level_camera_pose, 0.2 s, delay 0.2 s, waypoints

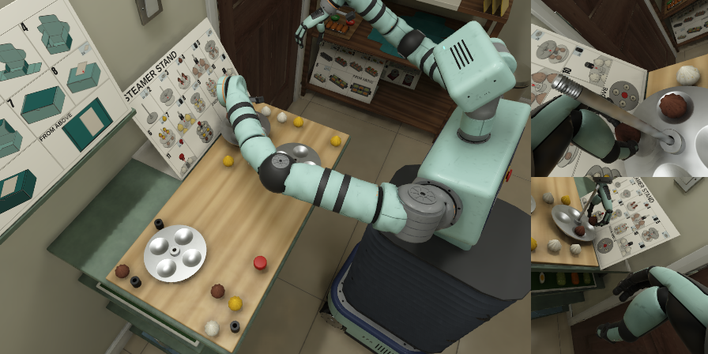R 156 767 1111, 0 100 0, -99 0 -17, 45, tips 12 11 105, 20 68 105, 5 68 106. L -96 863 877, 0 100 0, 29 0 -96, 27, tips 13 -20 104, 20 -59 105, 6 -60 105. Base. Camera 1795, 1 81 59, 100 -1 0
R539692528500600500401500483045t500500500i500500500m500500500 L476716469500600500529500404027t500500500i500500500m500500500 B500500500

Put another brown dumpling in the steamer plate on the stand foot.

R539692528500600499402500482045 L476718469500600500530500405012t501491498i499505499m500504499 B501500501
